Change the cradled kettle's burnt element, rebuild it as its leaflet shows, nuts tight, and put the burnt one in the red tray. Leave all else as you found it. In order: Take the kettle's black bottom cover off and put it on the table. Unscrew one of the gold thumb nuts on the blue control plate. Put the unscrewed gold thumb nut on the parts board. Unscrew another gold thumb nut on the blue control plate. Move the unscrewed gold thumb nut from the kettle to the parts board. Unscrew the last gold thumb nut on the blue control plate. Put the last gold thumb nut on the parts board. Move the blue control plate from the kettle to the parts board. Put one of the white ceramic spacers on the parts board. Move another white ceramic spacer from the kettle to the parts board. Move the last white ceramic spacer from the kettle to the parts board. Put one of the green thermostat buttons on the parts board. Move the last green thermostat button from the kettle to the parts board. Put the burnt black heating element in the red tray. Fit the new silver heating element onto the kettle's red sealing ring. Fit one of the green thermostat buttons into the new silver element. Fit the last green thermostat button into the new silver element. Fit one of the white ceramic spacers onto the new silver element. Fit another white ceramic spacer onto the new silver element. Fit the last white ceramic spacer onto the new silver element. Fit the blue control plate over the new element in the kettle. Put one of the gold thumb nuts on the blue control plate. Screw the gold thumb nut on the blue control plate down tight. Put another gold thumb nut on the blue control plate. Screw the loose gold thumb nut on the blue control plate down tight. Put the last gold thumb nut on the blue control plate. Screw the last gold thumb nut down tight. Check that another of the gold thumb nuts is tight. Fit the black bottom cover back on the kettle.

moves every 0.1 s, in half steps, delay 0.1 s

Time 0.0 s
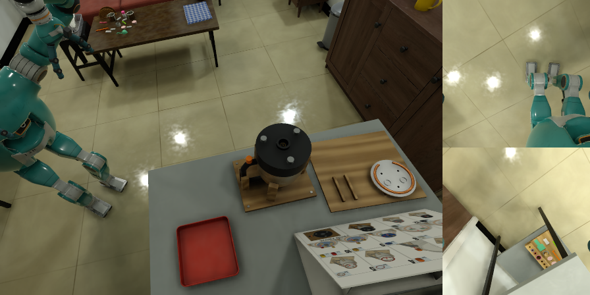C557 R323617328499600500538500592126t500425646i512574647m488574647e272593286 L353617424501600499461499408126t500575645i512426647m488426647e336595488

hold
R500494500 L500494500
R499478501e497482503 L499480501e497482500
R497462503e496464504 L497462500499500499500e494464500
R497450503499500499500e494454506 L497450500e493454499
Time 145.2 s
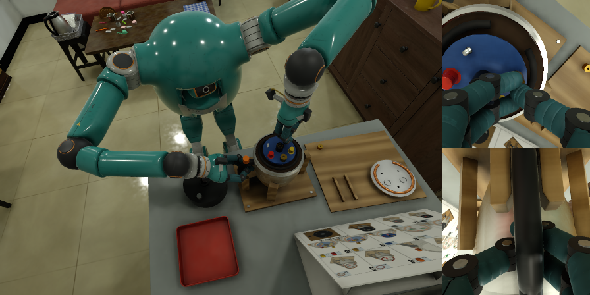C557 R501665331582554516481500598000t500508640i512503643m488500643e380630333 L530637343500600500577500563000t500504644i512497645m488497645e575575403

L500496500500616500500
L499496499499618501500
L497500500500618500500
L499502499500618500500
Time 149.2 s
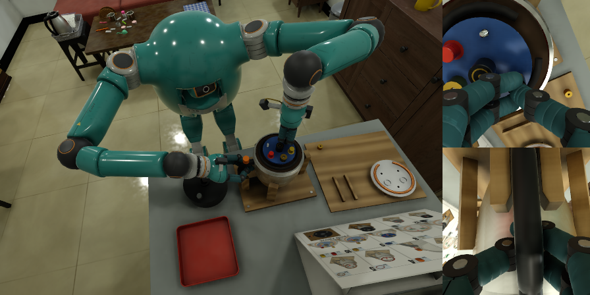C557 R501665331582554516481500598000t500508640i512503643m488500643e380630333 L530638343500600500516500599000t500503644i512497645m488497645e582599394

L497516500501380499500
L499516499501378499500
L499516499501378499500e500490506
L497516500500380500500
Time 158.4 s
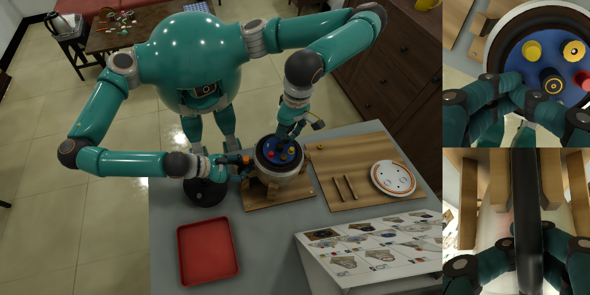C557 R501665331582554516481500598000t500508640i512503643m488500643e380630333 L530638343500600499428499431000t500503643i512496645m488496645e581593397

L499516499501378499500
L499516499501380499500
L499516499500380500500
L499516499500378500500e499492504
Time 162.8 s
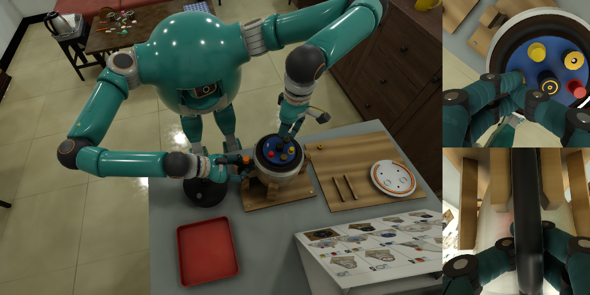C557 R501665331582554516481500598000t500508640i512503643m488501643e380630333 L530635343500600500427500431000t500503644i512497645m488497645e579586399

L499500501500620503500
L499502501501620501500
L499500499500618500500e501508496
L499500499500618500500
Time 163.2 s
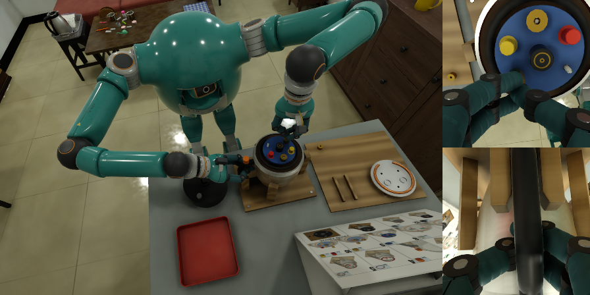C557 R501665331582554516481500598000t500508640i512503643m488500643e380630333 L530635343500600500403500524000t500503644i512497645m488497645e580589398

L499498499501618501500
Rt500525479 L500500500501620501500e501508496
L497500500501620501500
Ri500479488 L497500500500618500500
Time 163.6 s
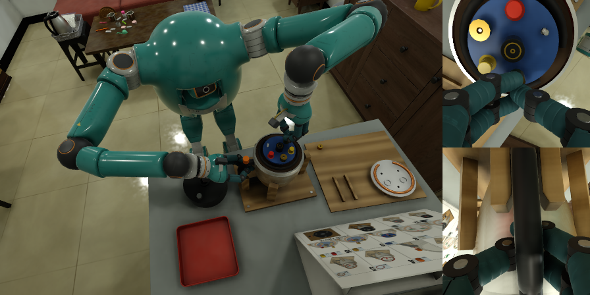C557 R501665331582554516481500598000t500508640i512503643m488501643e380630333 L530635343500600500458500591000t500503644i512497645m488497645e580591396

L500500500501618501500e503510497
L500500500501602501500
L497502500500564500500
L497504500500536500500
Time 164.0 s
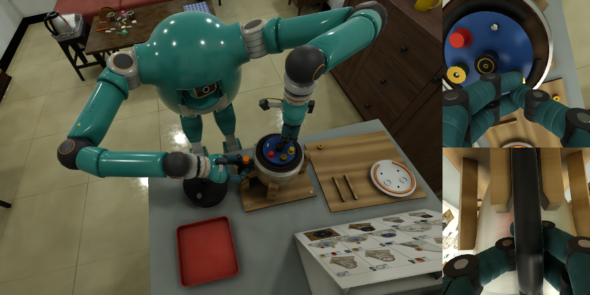C557 R501665331582554516481500598000t500508640i512503643m488501643e380630333 L530635343500600500529499596000t500503644i512497645m488497645e580592396

L500504500500526500500
L500502500500524500500
L497502500500524500500
L497504500500524500500
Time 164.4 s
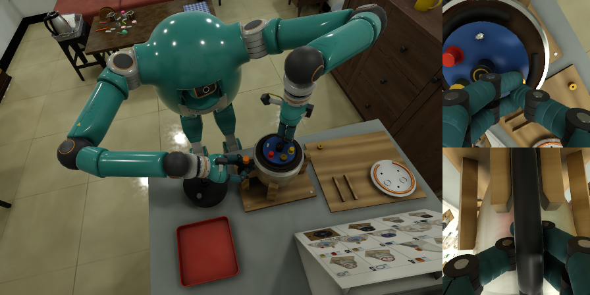C557 R501665331582554516481500598000t500508640i512503643m488501643e380630333 L530636343500600500550500586000t500503644i512497645m488497645e581594395

L500504500500522500500
Rt500524479m500478487 L500502500500524500500e503514494
L497502500500524500500e503546477
L499508499500516500500e504552479
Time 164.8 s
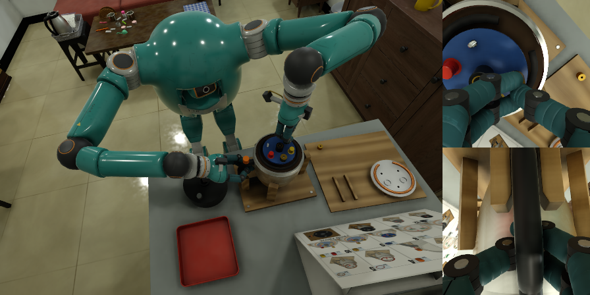C557 R501665331582554516481500598000t500508640i512503643m488500643e380630333 L530636343501600500565500576000t500503644i512497645m488497645e581596395

L500516500e504534490
L499512501500466500500e501502501
L499512501500416500500e501484510
L499514501501388499500
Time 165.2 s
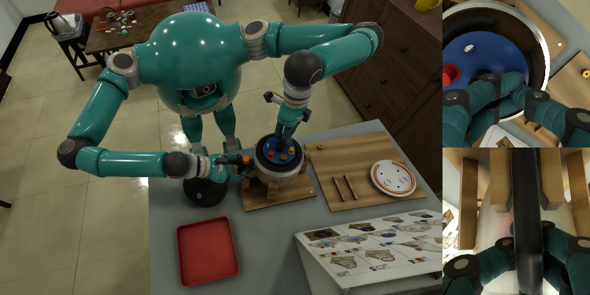C557 R501665331582555516481500598000t500509640i512503643m488500643e380630333 L530638343500600499556500583000t500503644i512498645m488497645e582601393

L499514501501380499500
L497514500501380499500
L497514500500380500500e501490507
L497514500500380500500e500490506
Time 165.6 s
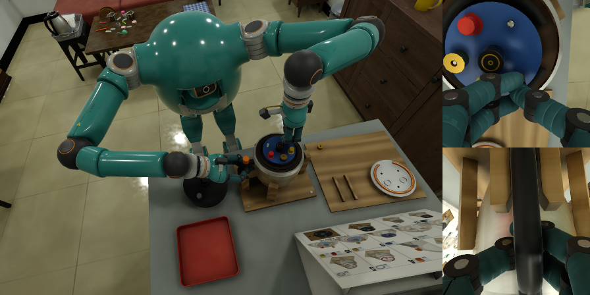C557 R501665331582554516481500598000t500509640i512503643m488500643e380630333 L530638343501600500483500599000t500503643i512498645m488497645e582600393

Rt500523480 L497514500500380500500e499490504
L497514500501380499500e500490506
L497514500501378499500
L497514500501378499500
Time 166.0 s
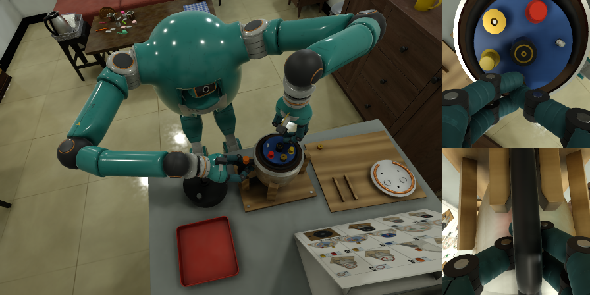C557 R501665331582554516481500598000t500509640i512502643m488500643e380630333 L530638343500600500408500539000t500503643i512498645m488496645e581596395

Rt500522481 L499514499500380500500
Rt500520483 L499514499500380500500e500492506
Rt500520484 L499514499501380499500e500486508
L499514499501378499500
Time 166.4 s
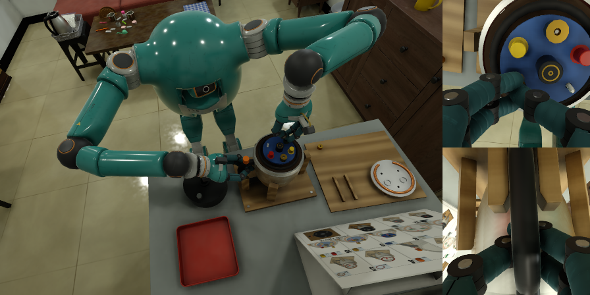C557 R501665331582554516481500598000t500511638i512501642m488498642e380630333 L530638343500600499412500453000t500503643i512497645m488496645e581594396

Rt500520483 L499514499500380500500
L499514499500380500500
L499514499503380500500e499490504
L499514499503380500500e497486506
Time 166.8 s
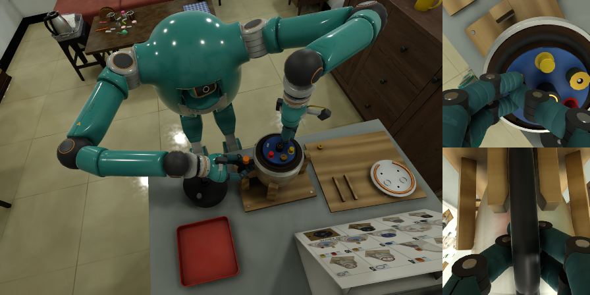C557 R501665331582554516481500598000t500512638i512501642m488498642e380630333 L530638343500600499470499405000t500503643i512497645m488496645e581593397

L499514499501380499500
L499514501501378499500
L500514500501378499500
L499514499501378499500
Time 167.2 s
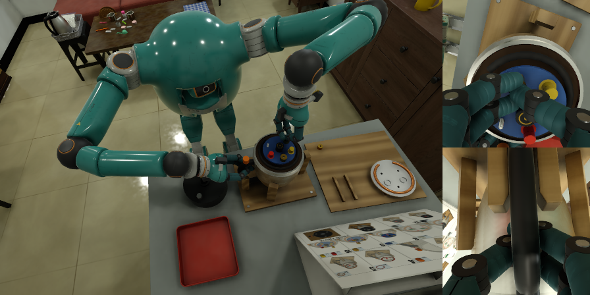C557 R501665331582554516481500598000t500513639i512501642m488498642e380630333 L530638343500600499564500423000t500503643i512498645m488496645e580590398

L500514500501380499500e494486503
Rt500519482 L500514500501380499500
L500514500501380499500
L500514500503408500500
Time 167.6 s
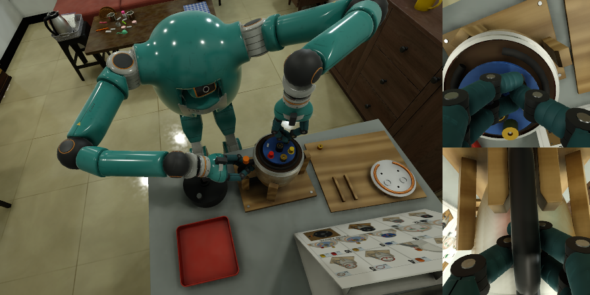C557 R501665331582554516481500598000t500513638i512501642m488498642e380630333 L530638343500600499600500501000t500503643i512498645m488497645e580587399

L499514501503446500500
Rt500519484 L499516501501470501500
L499516501500478500500
L500516500501478499500
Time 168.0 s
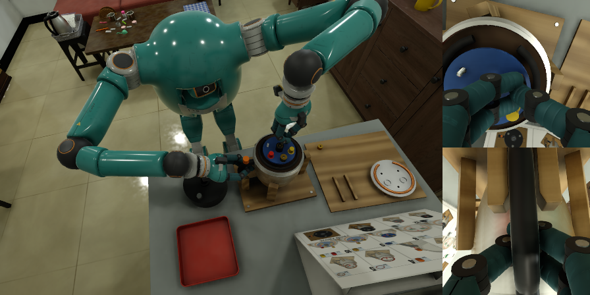C557 R501665331582554516481500598000t500512638i512500642m488498642e380630333 L530638343500600499593500537000t500503643i512498645m488497645e580587399

Rt500519483 L500516500503478500500
L500516500503476500500
L499516501503476500500e499496501
L497516500503478500500e490472510
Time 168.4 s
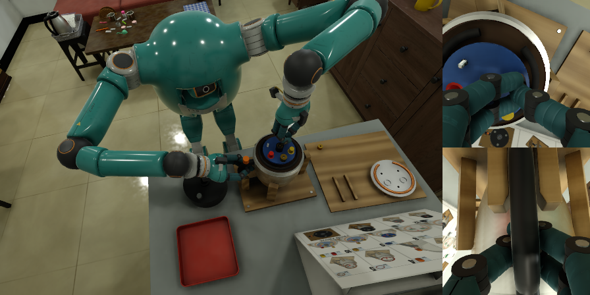C557 R501665331582554516481500598000t500513639i512500642m488498642e380630333 L530638343501600499585500553000t500503643i512498645m488497645e579586399

L496516501503478500500e479448518
Rt500519482 L496516501501478501500e467430524
L499506501501482501500e473444521
Rt500519484 L500492503
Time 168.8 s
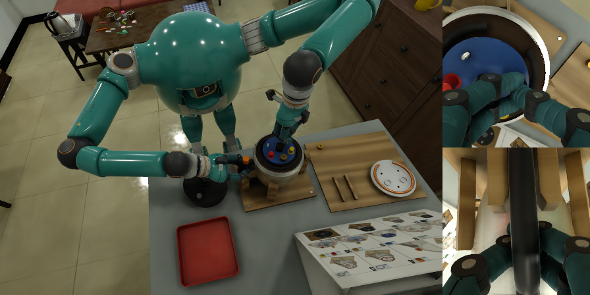C557 R501665331582554516481500598000t500513638i512500642m488498642e380630333 L530638343501600500577500564000t500503643i512498645m488497645e575576402

L501486501
hold
hold
Rt500519483
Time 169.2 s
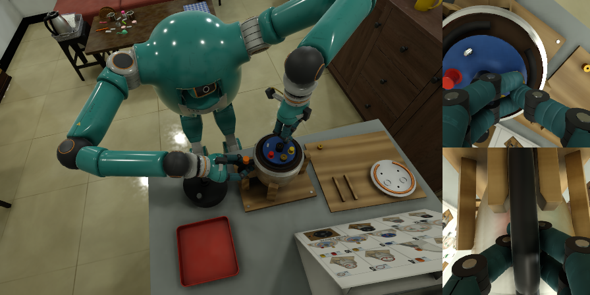C557 R501665331582554516481500598000t500513638i512500642m488498642e379630333 L530636343500600500574500567000t500503644i512498645m488497645e573573404

L499500499
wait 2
L499502499
Rt500519482
hold
Rt500519483 L499500499
hold
Rt500518484 L499500499500510500500e506510497
L499500499500550500500t500499499i500500499m500500499e520534489
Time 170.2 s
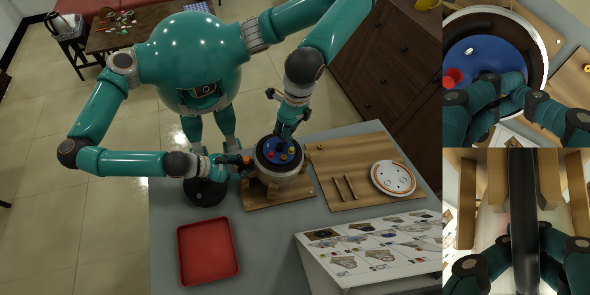C557 R501665331582554516481500598000t500513638i512500642m488498642e380630333 L530636343500600500576500565000t500503644i512497645m488497645e573573403

Rt500519483 L500500500499588501500t500508501i500491501m500492501
L501498499500604503500t500514502i500487501m500488501
L499498499500608503500m500488502
L499498499500608503500i500492501
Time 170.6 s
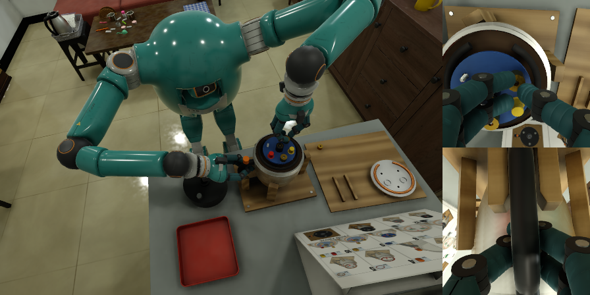C557 R501665331582554516481500598000t500513639i512500642m488498642e380630333 L530636343499600500600501498010t500515645i512487646m488487646e577580402

L500498500500608500500
L499498499500608500500m500499500
L499498499501610501500e500506494
L499498499501610501500
